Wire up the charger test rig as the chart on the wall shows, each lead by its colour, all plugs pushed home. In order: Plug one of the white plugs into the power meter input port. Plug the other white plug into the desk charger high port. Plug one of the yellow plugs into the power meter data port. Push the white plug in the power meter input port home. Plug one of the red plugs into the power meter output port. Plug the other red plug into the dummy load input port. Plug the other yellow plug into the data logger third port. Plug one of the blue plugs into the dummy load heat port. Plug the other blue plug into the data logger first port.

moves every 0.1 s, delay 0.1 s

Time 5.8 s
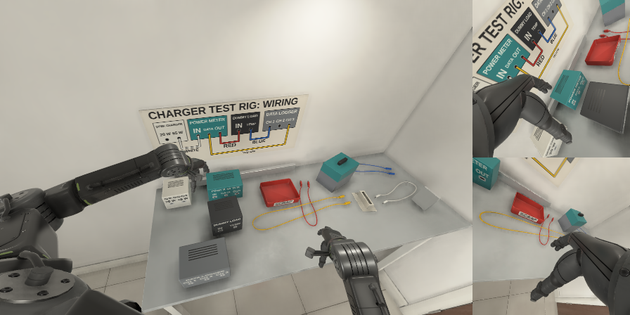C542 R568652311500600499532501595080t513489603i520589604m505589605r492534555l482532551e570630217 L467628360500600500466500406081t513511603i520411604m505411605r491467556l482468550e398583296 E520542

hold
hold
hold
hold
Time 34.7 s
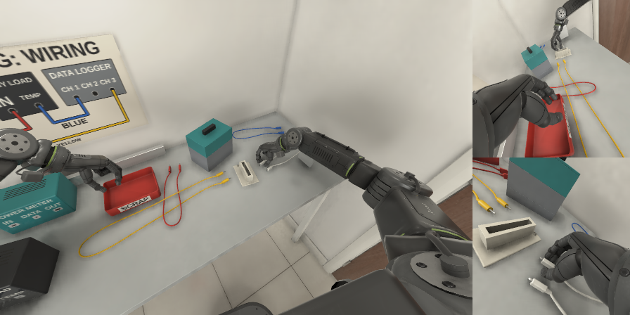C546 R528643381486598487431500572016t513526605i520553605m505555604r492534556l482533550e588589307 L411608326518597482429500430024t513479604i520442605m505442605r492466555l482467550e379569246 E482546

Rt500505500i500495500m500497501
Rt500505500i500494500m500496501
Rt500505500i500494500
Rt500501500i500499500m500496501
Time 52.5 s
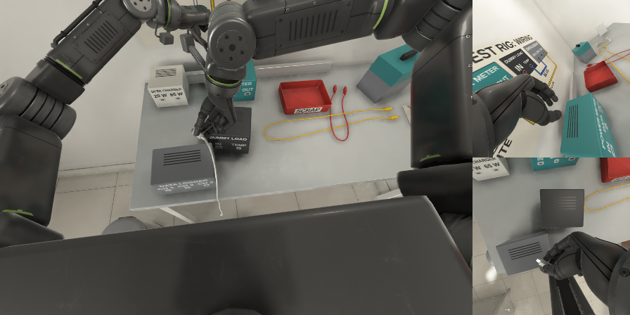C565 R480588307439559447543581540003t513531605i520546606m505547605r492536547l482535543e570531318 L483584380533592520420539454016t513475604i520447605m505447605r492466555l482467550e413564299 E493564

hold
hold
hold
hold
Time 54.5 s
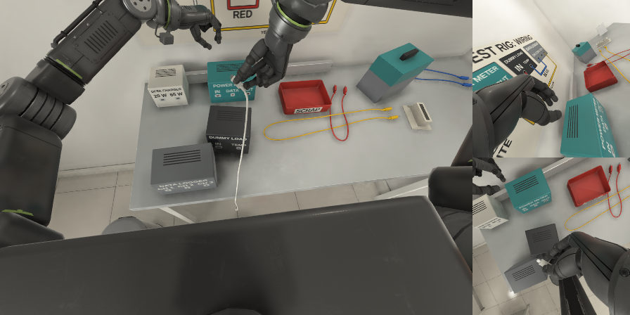C565 R504567327423557472543579543003t512531605i520546606m505547605r492536547l482535543e596528304 L483584380533592520420539454016t513475604i520447605m505447605r492466555l482467550e412564299 E493564

R546462534509511506500e528497471
R546463534508511506500e524502475
R547464534508511506500
R548467534508510505500
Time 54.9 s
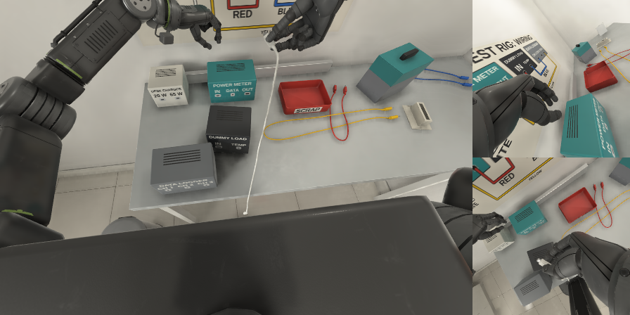C564 R520554340416553488543578545003t513531605i520546606m504547605r492536547l482535543e607526294 L483584380533592520420539454016t513475604i520447605m505447605r492466555l482467550e412564299 E493564

R548469534508510505500
R549473533507509505500
R550475531507509505500
R551479530506509504500
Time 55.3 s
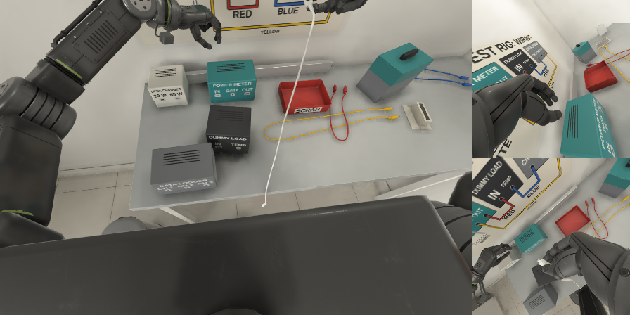C564 R536544352412548501543577547003t513531605i520546606m504547605r492536547l482535543e613528288 L483584380533592520420539454016t513475604i520447605m505447605r492466555l482467550e412564299 E493564

R552481530506509504500e507504491
R552482530506508504500e505502493
R551481529506508504500e503500495
R552480529506508504500
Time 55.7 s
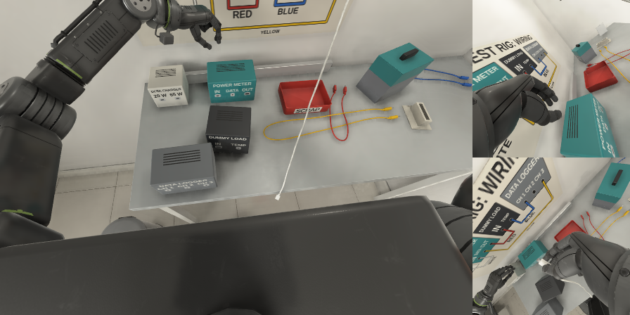C564 R554538363410543513543576548003t513531605i520546606m504547605r492536547l482535543e615530284 L483584380533592520420539454016t513475604i520447605m505447605r492466555l482467550e412564299 E493564

R553480529506508504500t502521491
R552481529506508504500
R550482530506508504500
R549483530506508504500
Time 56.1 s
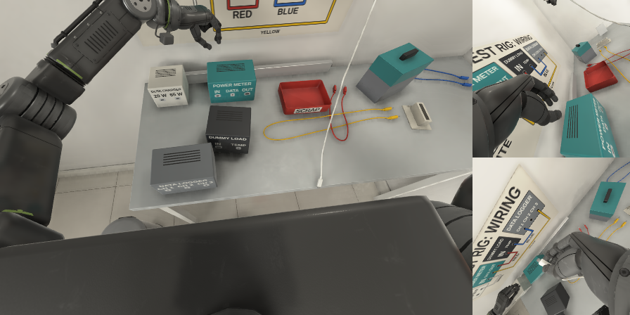C564 R572531373410537523544575549002t512531605i520546605m504547605r492536547l482535543e615530284 L483584380533592520420539454016t513475604i520447605m505447605r492466555l482467550e412564299 E493564

R548484531506509504500
R547484531506509503500
R544484530506508503500
R526492520503506504500
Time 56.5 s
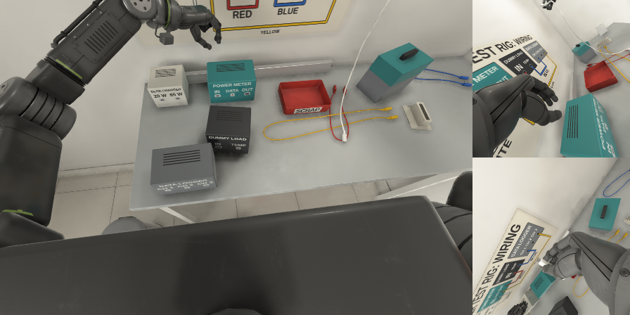C565 R589526385411531534545574550002t512531605i520546605m504547605r492536547l482535543e612529289 L483584380533592520420539454016t513475604i520447605m505447605r492466555l482467550e412564299 E493564

R504502509500503504500e492497509
R476513495496500504500e505504497
R457520485493497504500t502515495i497491496m501494497e511509490
R445526478490496504500t502516494m501493497e513513488
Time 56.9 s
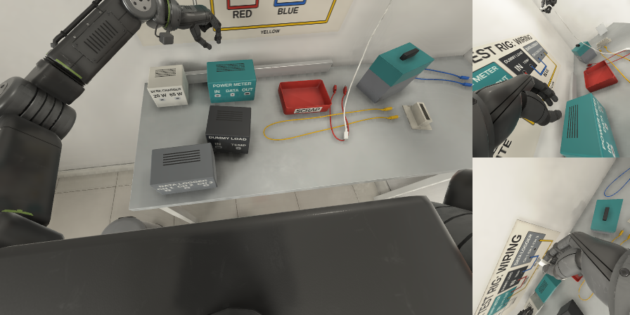C565 R590527388411527536542577548003t512531605i520546605m504547605r492536547l482535543e609527292 L483584380533592520420539454016t513475604i520447605m505447605r492466555l482467550e412564299 E493564

R441529475489495504500t502518493i498490495e510512492
R441530473489494504500t503520492i498489496m499492496e508511493
R442530472489493504500t503521491i498489495m499491495e506511494
R442530472489493505500e503508499
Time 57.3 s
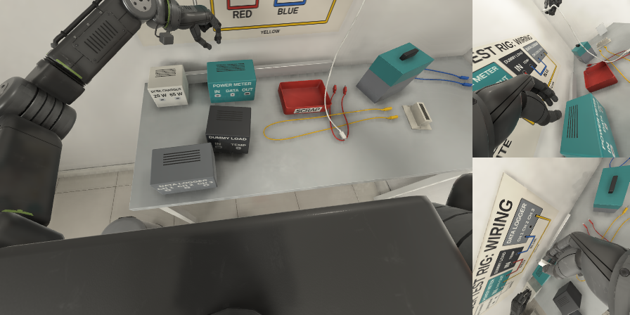C565 R571536380408526528536584541003t512531605i520546605m505547605r492536547l482535543e613531288 L483584380533592520420539454016t513475604i520447605m505447605r492466555l482467550e412564299 E493564

R442529473489494505500e500507503
R440528474489494505500e497504506
R440526474489494504500
R440526474489493504500
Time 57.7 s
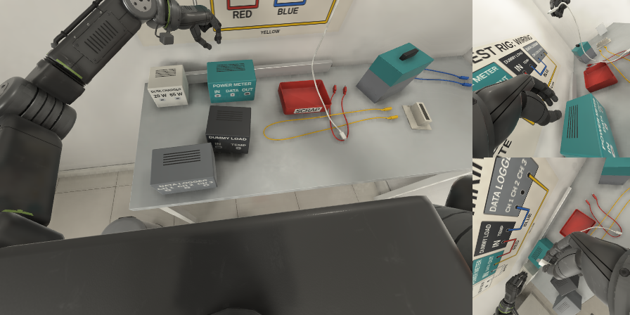C564 R552546371405524519529590532003t512531605i520546605m505547605r492536547l482535543e615534287 L483584380533592520420539454016t513475604i520447605m505447605r492466555l482467550e412564299 E493564

R441528474489493504500
R441529475489494504500
R440529476489494504500
R439528475489494505500
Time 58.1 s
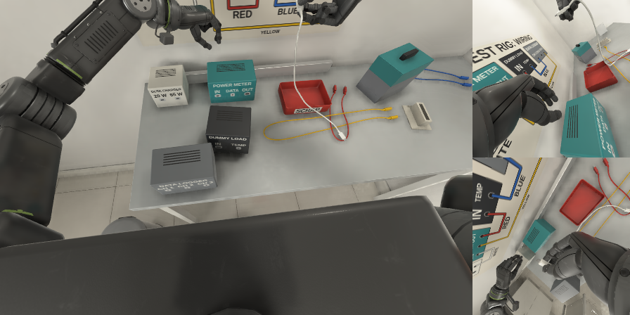C564 R532555363403521509523595523002t512531605i520546605m505547605r492536547l482535543e612535291 L483584380533592520420539454016t513475604i520447605m505447605r492466555l482467550e412564299 E493564

R439529474490494505500
R439530473490494505500
R440530473490494504500
R440530474489494504500e472505527
